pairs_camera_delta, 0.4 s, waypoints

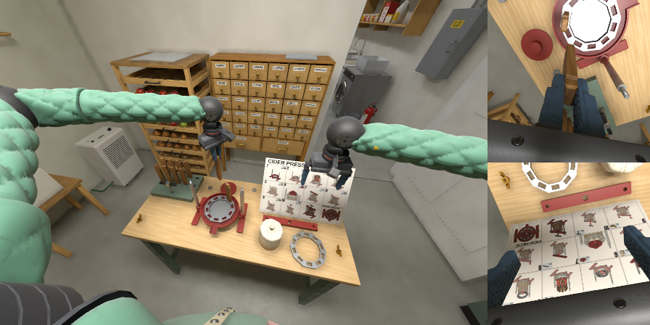R 274 75 581, 0 74 67, -99 -11 13, 110. L -114 -23 687, 0 74 68, -75 45 -49, 11. Camera 800, 0 -74 -67

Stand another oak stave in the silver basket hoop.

R: position x=+1 y=+1 z=+0 | L: position x=+51 y=+28 z=-41 rotation rx=-0.5 ry=+10.9 rz=+10.0 grip=-11
